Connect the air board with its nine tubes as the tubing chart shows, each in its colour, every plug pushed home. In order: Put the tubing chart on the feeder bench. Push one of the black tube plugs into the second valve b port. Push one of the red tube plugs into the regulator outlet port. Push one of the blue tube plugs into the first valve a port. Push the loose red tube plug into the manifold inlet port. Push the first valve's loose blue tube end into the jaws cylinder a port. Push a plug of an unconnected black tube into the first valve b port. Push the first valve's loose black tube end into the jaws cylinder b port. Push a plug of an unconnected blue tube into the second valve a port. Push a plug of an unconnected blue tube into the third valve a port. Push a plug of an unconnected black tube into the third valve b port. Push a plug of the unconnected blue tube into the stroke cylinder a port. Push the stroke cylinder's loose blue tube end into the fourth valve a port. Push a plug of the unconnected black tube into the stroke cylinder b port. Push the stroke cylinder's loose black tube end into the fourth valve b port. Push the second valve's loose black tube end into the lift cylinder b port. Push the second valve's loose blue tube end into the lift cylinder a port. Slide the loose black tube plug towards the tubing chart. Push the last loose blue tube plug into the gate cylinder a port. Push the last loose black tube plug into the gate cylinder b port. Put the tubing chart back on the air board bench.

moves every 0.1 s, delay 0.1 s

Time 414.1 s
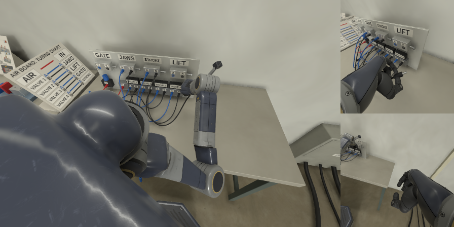C550 R644559193472590535531474592010t517529606i518564608m506544574r490540566l479539559e594567140 L532611379534587536574499433002t518466606i519442608m506454562r490456555l478458550e529611276 E550550

L482496521499482501500
L483499521498482501500i500510494
L483503522497482501500
L484506522497483501500
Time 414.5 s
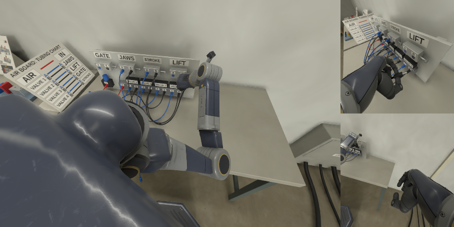C550 R644559193472590535531474592010t517529606i518564608m506544574r490540566l479539559e594567140 L524610389521589541590499456002t518466606i520442608m506454563r490456555l478458550e534604286 E550550

L485508522498483502500
L488510524498486501500
L492511526498490500500
L496511525499495500500t501489495i502512493e499488522
